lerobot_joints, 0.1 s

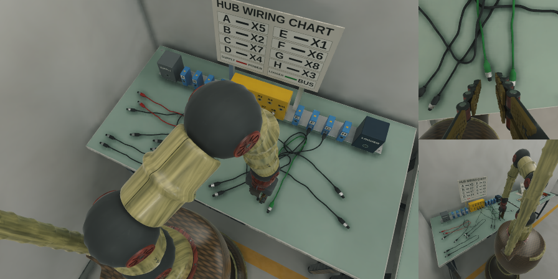R joints 25 9 46 113 0 12 160, 366 -157 913, 0 0 -100, -8 -100 0, 28. Torso joints 339. Base. Camera 76 -202 1923, 37 27 -89, 44 -89 -9
{"j1.pos": 25.1, "j2.pos": 8.5, "j3.pos": 46.1, "j4.pos": 113.2, "j5.pos": -0.4, "j6.pos": 11.8, "j7.pos": 160.0, "grip.pos": 21, "t1.pos": 339.2, "forward.pos": 0.0, "left.pos": 0.0, "turn_left.pos": 0.0}

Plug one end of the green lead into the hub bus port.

{"j1.pos": 24.0, "j2.pos": 12.7, "j3.pos": 46.3, "j4.pos": 109.2, "j5.pos": -1.3, "j6.pos": 12.1, "j7.pos": 155.0, "grip.pos": 21, "t1.pos": 339.2, "forward.pos": -0.1, "left.pos": 0.0, "turn_left.pos": 0.0}
